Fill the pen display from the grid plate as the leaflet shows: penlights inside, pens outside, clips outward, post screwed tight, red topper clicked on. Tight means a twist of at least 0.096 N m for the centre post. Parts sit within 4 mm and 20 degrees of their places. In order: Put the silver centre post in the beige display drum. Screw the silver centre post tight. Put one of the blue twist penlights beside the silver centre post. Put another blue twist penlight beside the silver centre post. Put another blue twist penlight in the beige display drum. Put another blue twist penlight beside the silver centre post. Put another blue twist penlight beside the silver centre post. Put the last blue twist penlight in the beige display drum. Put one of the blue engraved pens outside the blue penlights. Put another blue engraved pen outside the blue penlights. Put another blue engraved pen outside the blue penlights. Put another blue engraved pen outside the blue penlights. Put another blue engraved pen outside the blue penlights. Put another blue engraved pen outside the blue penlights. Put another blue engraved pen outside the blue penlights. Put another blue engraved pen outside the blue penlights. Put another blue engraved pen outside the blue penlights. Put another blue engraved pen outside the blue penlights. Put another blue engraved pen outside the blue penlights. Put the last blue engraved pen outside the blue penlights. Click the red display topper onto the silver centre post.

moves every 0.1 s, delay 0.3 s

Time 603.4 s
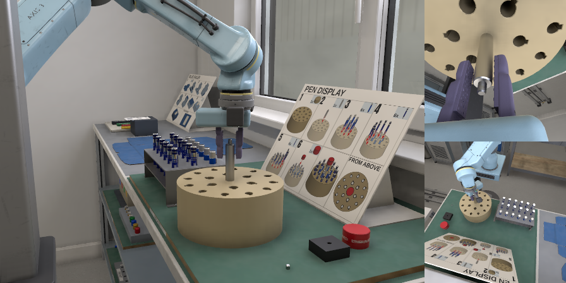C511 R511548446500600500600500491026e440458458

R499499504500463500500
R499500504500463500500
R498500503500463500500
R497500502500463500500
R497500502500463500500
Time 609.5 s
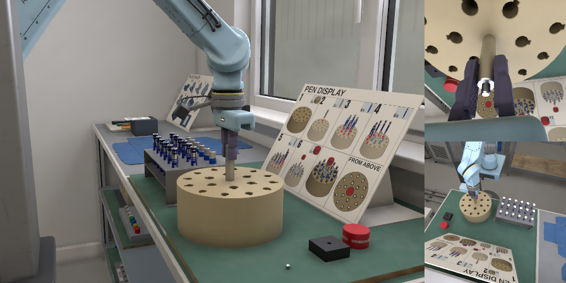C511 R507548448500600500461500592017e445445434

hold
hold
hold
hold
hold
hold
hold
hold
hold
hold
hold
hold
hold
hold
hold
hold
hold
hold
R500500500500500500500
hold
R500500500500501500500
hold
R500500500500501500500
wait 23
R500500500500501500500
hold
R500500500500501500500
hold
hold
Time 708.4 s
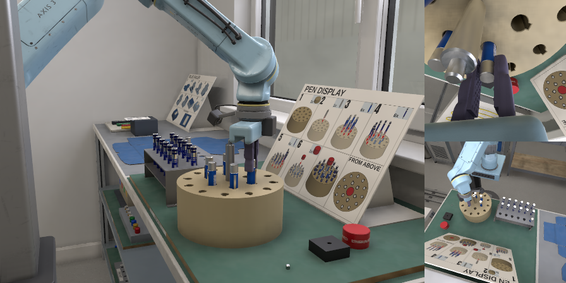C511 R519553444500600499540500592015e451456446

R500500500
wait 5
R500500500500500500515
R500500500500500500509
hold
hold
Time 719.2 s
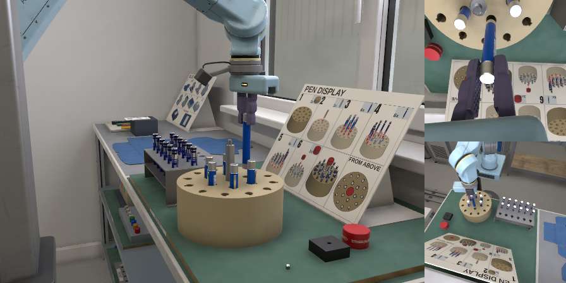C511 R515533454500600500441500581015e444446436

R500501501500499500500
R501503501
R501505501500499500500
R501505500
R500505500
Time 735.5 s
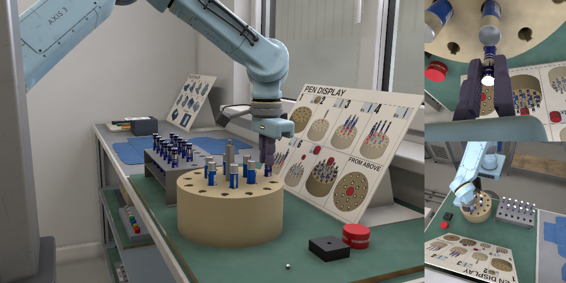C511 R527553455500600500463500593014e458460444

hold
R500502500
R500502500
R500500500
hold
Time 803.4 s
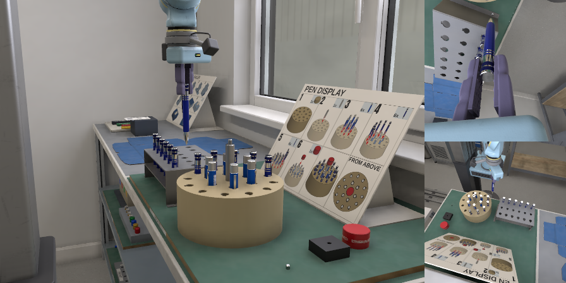C511 R484518462500600500445500416014e422432421

R503528483499485500500
R501527491500492500500
R501520497
R500510499
R500503500500500500500
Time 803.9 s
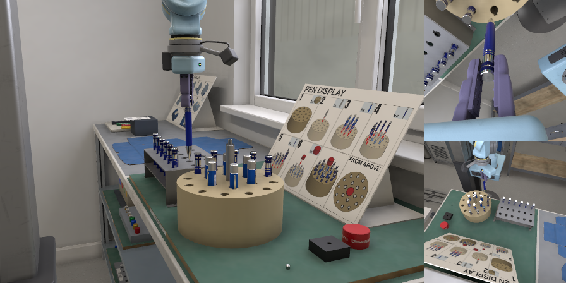C511 R486524448500600500482500402014e424431417

hold
R500500500
hold
R499502500500499500500
R499504500
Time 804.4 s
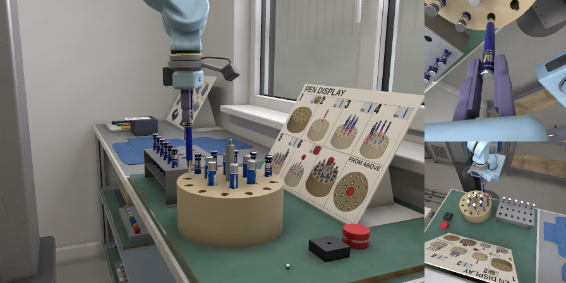C511 R486530447500600500485500401014e426432418

R499506501
R500506501
R500505500
R500505500
R500506500
R500506500
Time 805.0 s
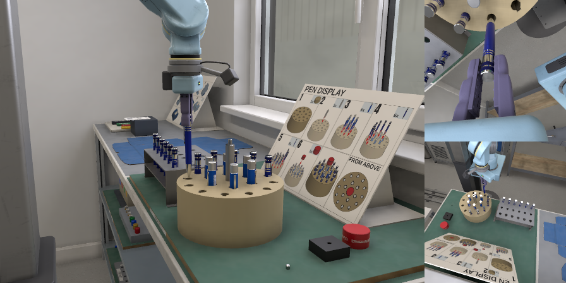C511 R486532448500600500486500401014e427433419

R500505500
R500505500
R500506500
R500506500
R500505500
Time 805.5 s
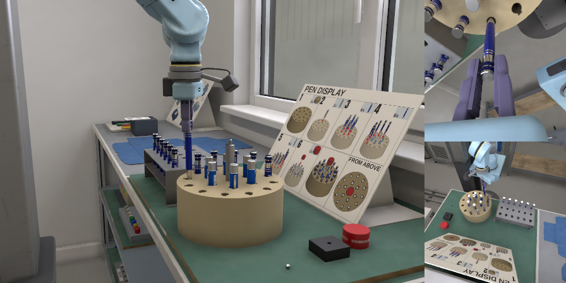C511 R486535448500600500486500401014e428433420

R500505500
R500505500
R500506500
R500506500e501502505
R500506500e501502505
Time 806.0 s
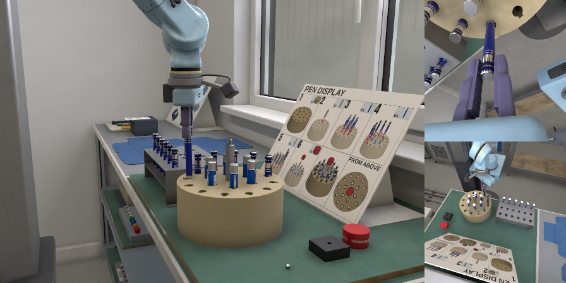C511 R486538448500600500486500401014e430434422

R500506500e502502504
R500505499
R500505500
R500506500
R500506500
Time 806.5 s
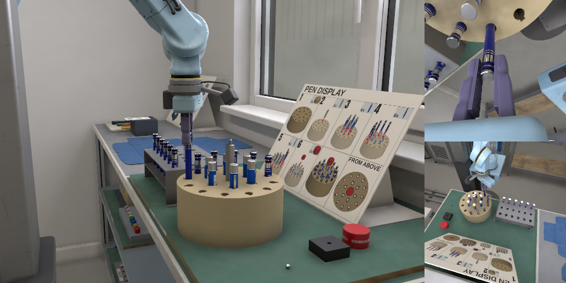C511 R486541448500600500486500401014e431435424

R500506500e506502498
R500505500e507501497
R501505500e505502499
R500506500
R500506500
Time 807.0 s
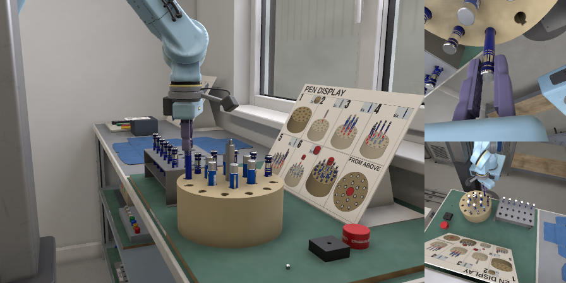C511 R486545448500600500486500401014e433436424

R500505500
R500505500
R500506500
R500506500e507502498
R500506500e507501497
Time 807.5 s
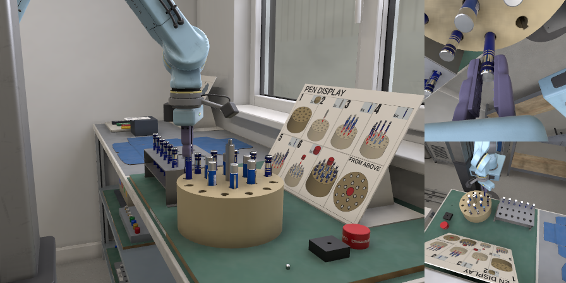C511 R486548448500600500486500401014e435437425

R500505499
R500506500
R500506500
R500505500
R500505500
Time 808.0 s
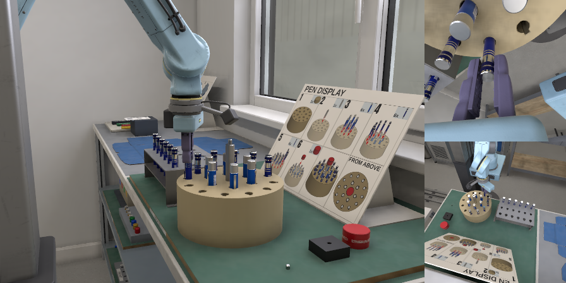C511 R486550447500600500486500401014e438438425

R501504500
R500503500
R500502500
R500502500
R500502500e505501496
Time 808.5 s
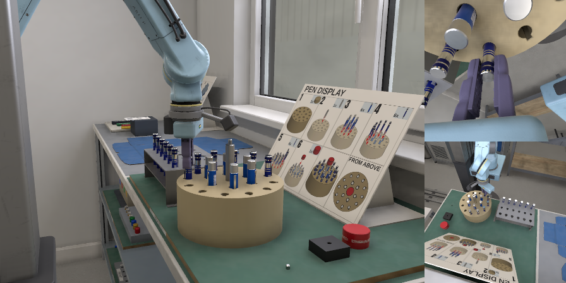C511 R486554448500600500486500401014e439439426

R500502500e505501495
R500500500e498500503
hold
hold
hold
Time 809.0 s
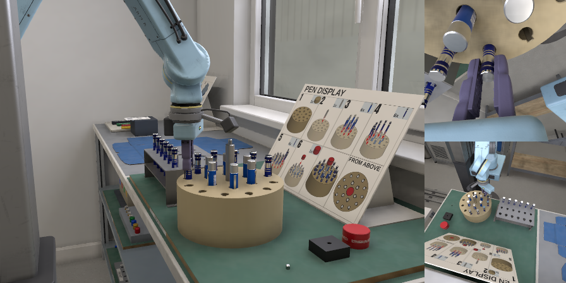C511 R486554447500600500486500401014e441439425

hold
hold
R500500500500500500514
R500500500500500500509
hold
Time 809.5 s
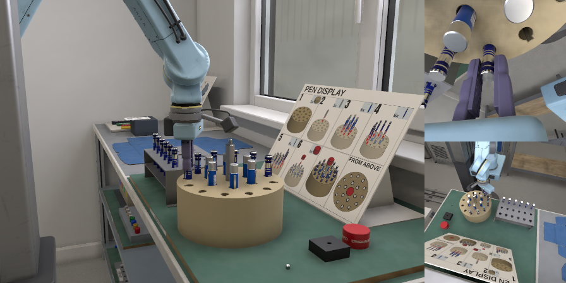C511 R486554448500600500486500401014e440439426

hold
hold
R500499499
R500499498
hold
hold
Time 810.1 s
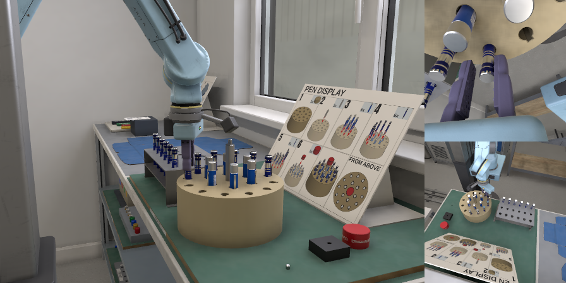C511 R486554448500600500486500401023e440439426

hold
hold
R500493500
R500484500
R499473501500501500500
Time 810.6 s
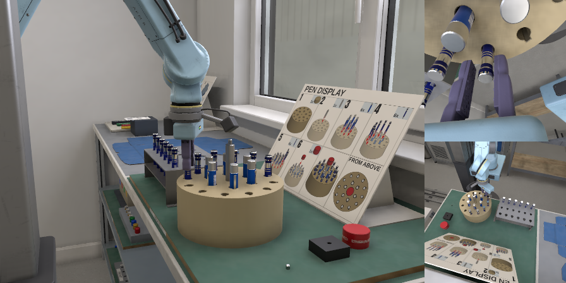C511 R486554447500600500486500401023e440439426

R499466504500504500500
R496472510500510500500
R494483516500514500500
R493493519500516501500
R493498520500518501500
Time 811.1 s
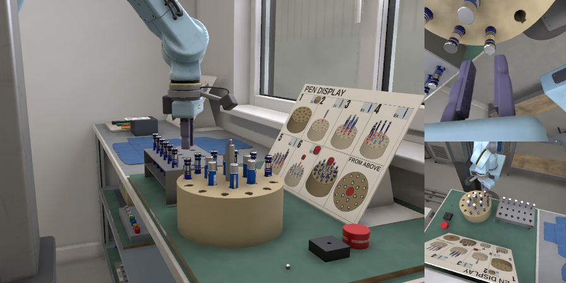C511 R486542448500600500481500402023e433435422

R494501520500518500500
R493502520500517500500
R494501519500517500500
R494500520500517500500
R493501520500517500500
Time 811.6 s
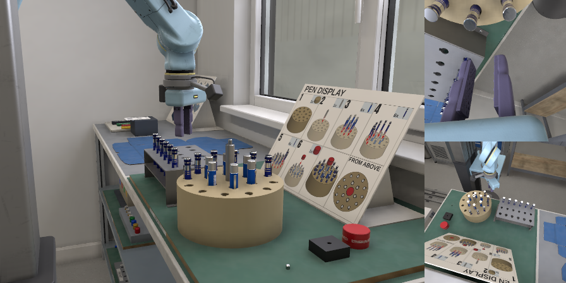C511 R482539458500600500454500411023e429435425

R493501519500517500500
R494500520500518500500
R494500520500518500500
R493501519500517500500
R493503519500516500500
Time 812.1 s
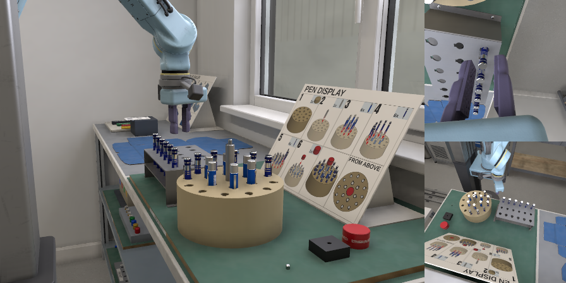C511 R479539469500600500426500433023e427437432

R494510518500515499500
R495519516500514499500
R497521510500509500500
R499517504
R500509500
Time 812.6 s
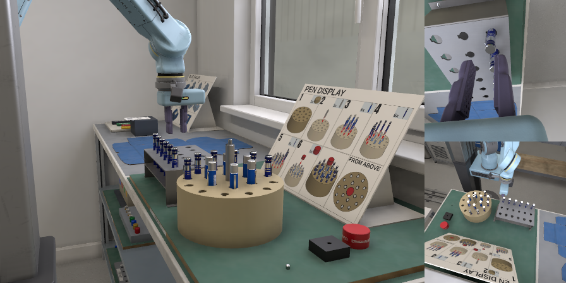C511 R475543480501600500409501459023e425440439

hold
R500500500
hold
hold
R499505500
R498511500
